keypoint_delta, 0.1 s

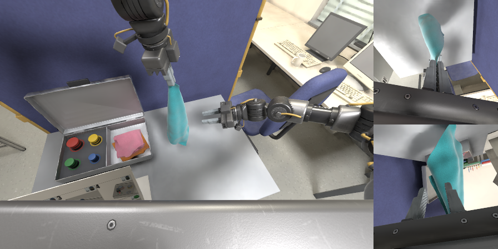R 82 510 379, -93 37 10, -10 1 -99, 35. L -48 283 350, 18 98 10, 17 -14 98, 2. Base. Head 0 56. Camera 673, 0 83 56, 100 0 0

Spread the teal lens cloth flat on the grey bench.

R496499494501497502499497513 L500500501496501494501499503 B500500500
